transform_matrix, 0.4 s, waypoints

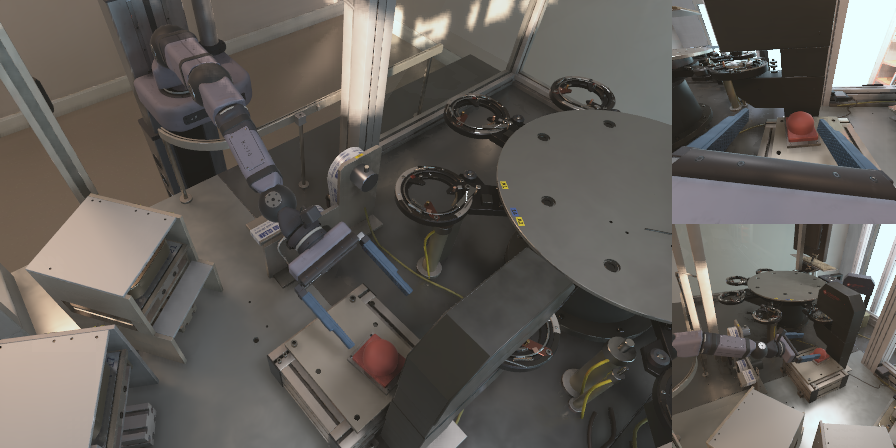R 902 -44 164, 95 10 -29, 5 -98 -20, 128. Camera 1142 -341 869, -49 40 -77, 62 79 2
matrix: 0.304 0.047 0.951 0.902 -0.172 -0.980 0.104 -0.044 0.937 -0.196 -0.290 0.164; gripper: 0.128

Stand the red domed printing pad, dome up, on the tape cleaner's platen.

matrix: 0.313 0.006 0.950 0.911 -0.328 -0.938 0.114 -0.037 0.891 -0.348 -0.291 0.139
